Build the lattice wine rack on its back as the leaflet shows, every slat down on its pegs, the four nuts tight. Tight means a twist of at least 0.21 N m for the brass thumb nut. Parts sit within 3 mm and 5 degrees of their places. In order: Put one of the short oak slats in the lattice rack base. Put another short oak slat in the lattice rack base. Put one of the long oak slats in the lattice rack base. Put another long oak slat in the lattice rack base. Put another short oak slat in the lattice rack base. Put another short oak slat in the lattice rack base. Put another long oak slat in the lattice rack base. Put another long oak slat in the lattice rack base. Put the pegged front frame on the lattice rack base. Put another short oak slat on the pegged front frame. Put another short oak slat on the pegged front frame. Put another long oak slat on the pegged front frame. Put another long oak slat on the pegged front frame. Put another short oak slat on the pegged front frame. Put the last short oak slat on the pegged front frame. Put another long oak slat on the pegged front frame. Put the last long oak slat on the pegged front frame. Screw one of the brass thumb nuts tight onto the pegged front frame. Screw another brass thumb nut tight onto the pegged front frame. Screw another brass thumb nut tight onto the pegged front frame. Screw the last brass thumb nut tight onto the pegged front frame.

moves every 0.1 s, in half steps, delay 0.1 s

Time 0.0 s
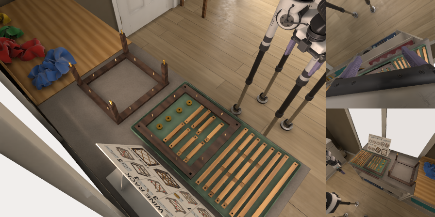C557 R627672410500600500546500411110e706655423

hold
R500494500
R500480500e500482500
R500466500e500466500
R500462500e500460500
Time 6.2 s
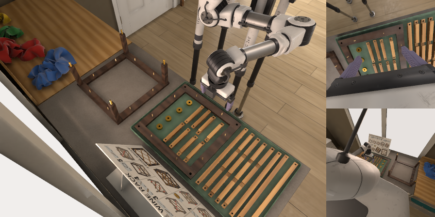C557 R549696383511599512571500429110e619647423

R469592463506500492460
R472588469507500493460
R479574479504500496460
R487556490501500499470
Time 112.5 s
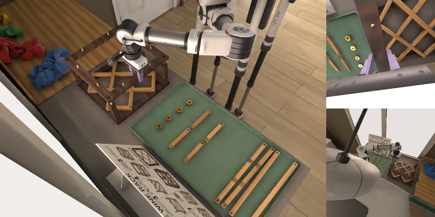C557 R471690412500600500429501570034e560633397

hold
hold
R499502501
R499506501
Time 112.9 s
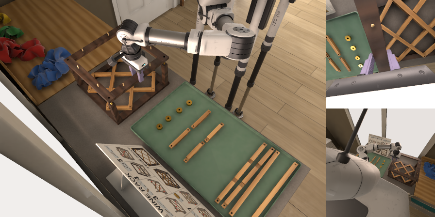C557 R471690412501600500429501570034e560633397

R500510500
R499512499
R501518499
R501524499
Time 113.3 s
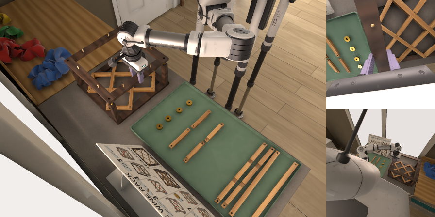C557 R471692412500600500429500571034e560634397

R501526499
R501524499
R503516500
hold
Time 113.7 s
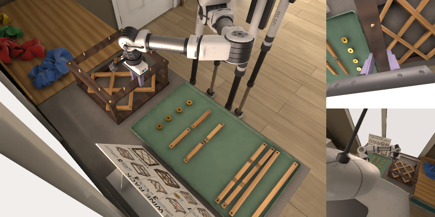C557 R471698412500600500429500571034e560637396

hold
R501502499499500499514
R501502499499500499512
hold
hold
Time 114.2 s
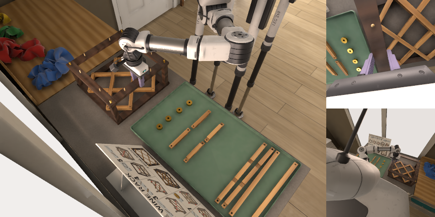C557 R471699412500600500429500570041e560637396

R500492500
R504462496
R510432487
R531428466
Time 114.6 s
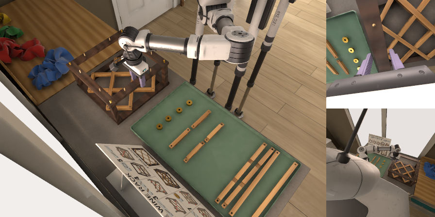C557 R471695411500600499429501570046e560635397

R553446442
R569474424
R574498419500500500479
R574516419
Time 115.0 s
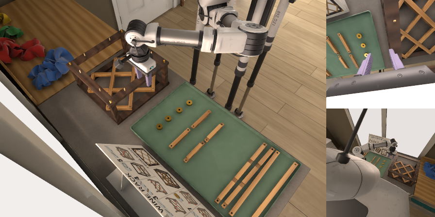C557 R481684400500600499429501570046e571632400

R574526421
R573534423
R571540424e548538509
R570544426500500500500
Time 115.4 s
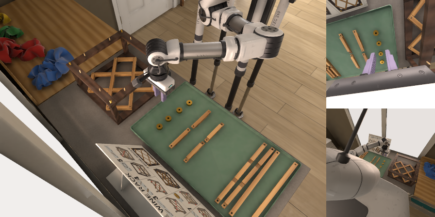C557 R497689382500600500429500571025e585638402

R568548427
R566548427
R564552426
R560558427
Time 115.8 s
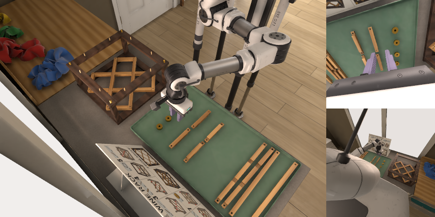C557 R512699366500600500429500571025e594646404

R557564433
R551570441
R546570449500498500500
R533562465
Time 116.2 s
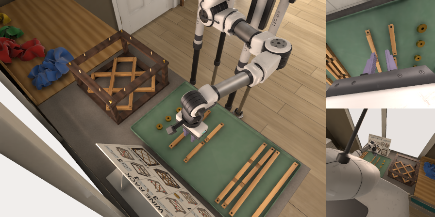C557 R525713351500600500429500571025e597654405

R519548479
R506526492
R500508497
hold
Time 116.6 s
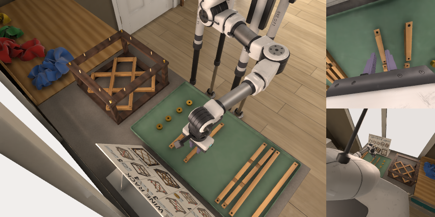C557 R529723346500600501429499570025e598659404

hold
R499512501
R497524503
R497534503
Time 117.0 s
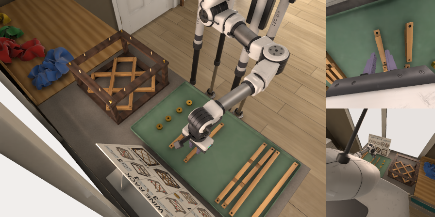C557 R529725346500600500429500570025e598660404

R500536500
R500532500
R500524500
R500512500
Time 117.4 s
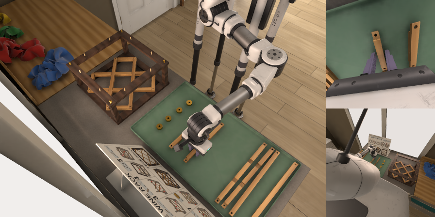C557 R529732346500600500429500570025e598663404

hold
hold
R500500500500500500475
hold
hold
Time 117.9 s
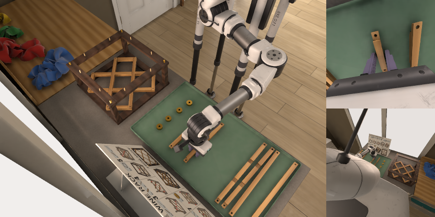C557 R529733346500600500429500570024e597664404

hold
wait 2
R500494500
R500486500
R499470499
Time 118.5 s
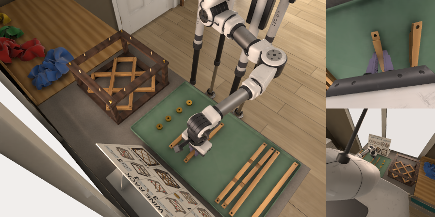C557 R529733346500600500429500570015e597664404

R499450499
R499440499
R500442500
R500454500
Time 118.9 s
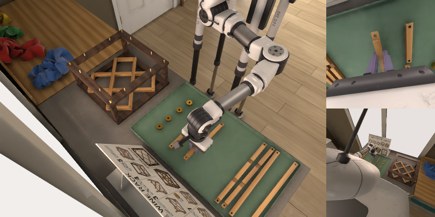C557 R529723346500600500429500570015e597659404

R499470501
R499484501
R500494500
hold
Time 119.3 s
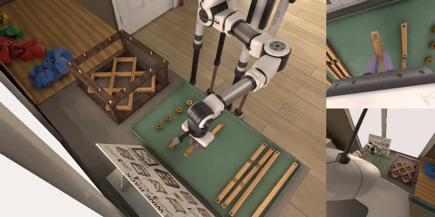C557 R528716346500600500429500570015e597655404

hold
hold
R482470510500506500500
R463440522500512500500
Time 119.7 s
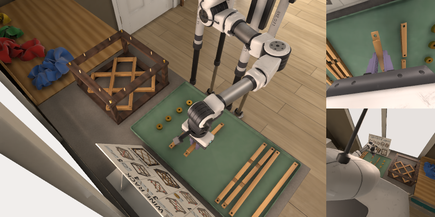C557 R528715346500600501429500570015e597655404

R442430535500518500500
R427436546500524500500e468474487
R416446552500526500500
R412454553500524500500
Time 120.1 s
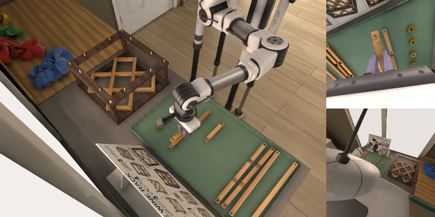C557 R515701355500600500440500580015e592648403

R409458556500524500500
R409462556500526500500
R408464554501526501500
R408466552501524501500
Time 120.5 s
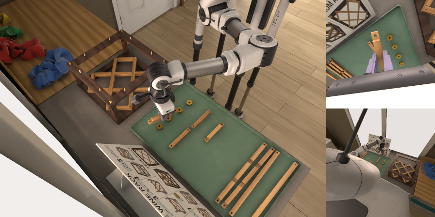C557 R495692367500600500457500590015e581643399

R410470554500524500500
R412474556500524500500
R410476557500524500500
R409478559500526500500
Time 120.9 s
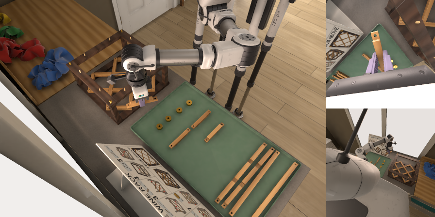C557 R475686379500600500474500597015e565639396

R408482557500526500500
R406488556500524503500
R409502553500522503500
R419516546500520500500
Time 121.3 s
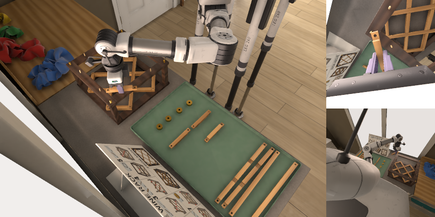C557 R455682392500600500493500600015e547637396

R443530531500512500500
R470538515
R490526504
hold
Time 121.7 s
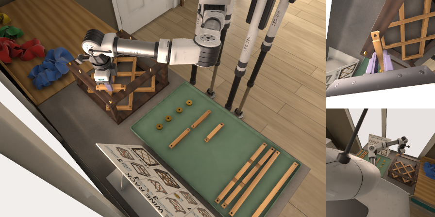C557 R445689397500600500500500600015e535640397

R500502500
hold
hold
R501504507
R503506514
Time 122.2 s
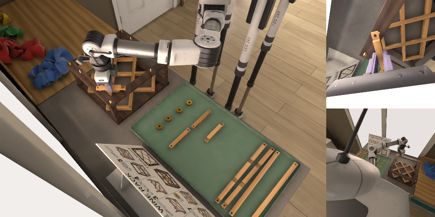C557 R444689397500600500500500600015e535640397

R501504510
hold
hold
R500502503
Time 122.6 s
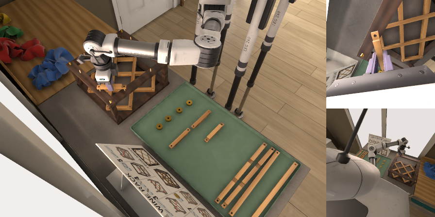C557 R445690399500600500500500600015e535641397

R499504504
R499510501
R499518501
R500522500
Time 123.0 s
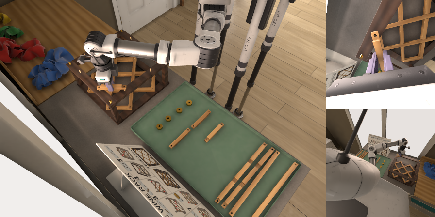C557 R445692400500600500500500600015e535641397

R499520499
R500512497
hold
hold
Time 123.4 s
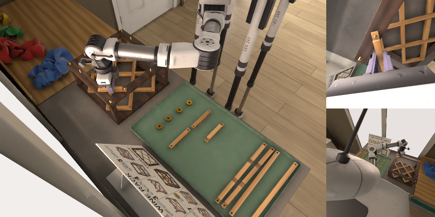C557 R444695400500600500500500600015e535643396

R500502500500500500514
R500502500500500500512
hold
hold
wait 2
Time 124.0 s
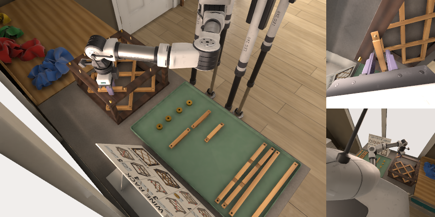C557 R444695399500600500500500600027e535643396

R507484499
R521454496500498500500
R548444486500490500500
R579460475500484500500e576486495
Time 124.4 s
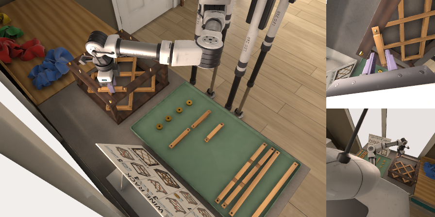C557 R448689399500600500498500600027e537641396

R599482470500480500500
R606498471500478500500
R606506471500476500503
R605510470501476499500
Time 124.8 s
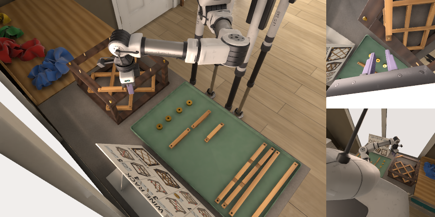C557 R469686392499600500483500598027e556639396

R605512470501478499500
R603516471501478499500
R602520473500478500496
R602522470500478500500
